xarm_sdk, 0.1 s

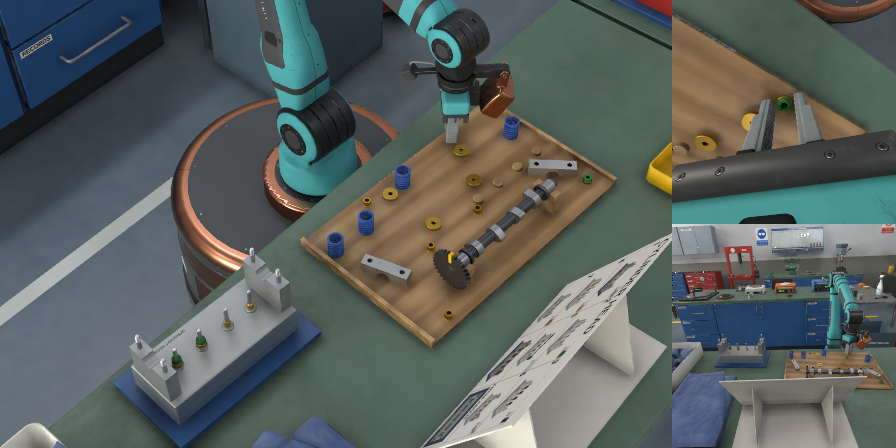R 415 -126 28, 0 0 -100, -42 91 0, 24. Camera 888 -1549 1533, -29 57 -77, 90 43 -2
arm.set_servo_cartesian([414.7, -126.2, 28.2, -179.9, -0.2, -155.0])
arm.set_gripper_position(185)

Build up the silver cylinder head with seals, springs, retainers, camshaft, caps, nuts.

arm.set_servo_cartesian([414.2, -125.8, 27.2, -179.9, -0.2, -155.0])
arm.set_gripper_position(0)
